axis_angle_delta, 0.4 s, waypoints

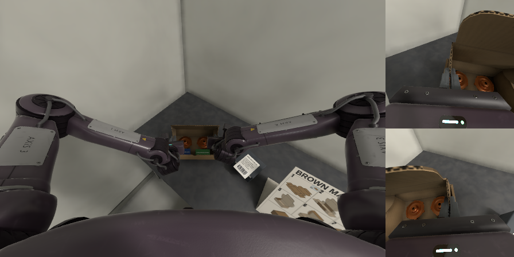R 501 -124 144, 77 -3 -63, -8 -100 -5, 2. L 491 100 143, 87 4 -49, 8 -100 5, 2. Base. Head 0 53. Camera 130 1 707, 60 0 -80, 0 -100 0

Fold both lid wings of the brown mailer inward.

right position: -0.8 -0.1 -1.6; rotation: -0.06 -1.00 0.00 6.3; gripper: 0.0
left position: -0.6 0.0 -1.4; rotation: 0.00 -1.00 -0.08 6.6; gripper: 0.0
base: 0.0 0.0 0.0
